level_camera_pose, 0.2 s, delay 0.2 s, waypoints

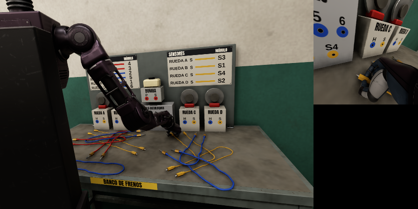R 61 418 979, -20 89 41, 90 0 44, 4, tips 14 26 90, 15 48 91, 5 38 53, -9 35 47, -18 35 43. Base. Camera 423, -2 22 97, 100 7 0
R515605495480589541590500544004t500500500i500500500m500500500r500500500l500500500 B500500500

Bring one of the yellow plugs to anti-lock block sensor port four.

R516600495480589541590500544000t500505498i500496498m500499501r500501499l501499501
